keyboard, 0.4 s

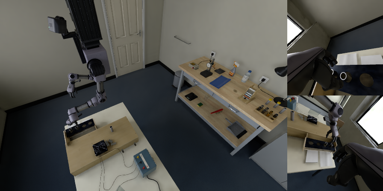R -817 1101 1118, 0 100 0, -9 0 -100, 52, tips 15 13 124, 24 80 125, 5 80 125, -11 40 66, -27 38 60. L -767 1250 814, 0 100 0, 90 0 -43, 52, tips 15 -13 124, 24 -80 125, 5 -80 126, -11 -40 66, -27 -37 60. Base. Camera 2192, -1 71 71, 100 1 0

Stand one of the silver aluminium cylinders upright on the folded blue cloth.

R> x1 L> a1 f8 x1 thumb 0 -1 0 index 0 1 0
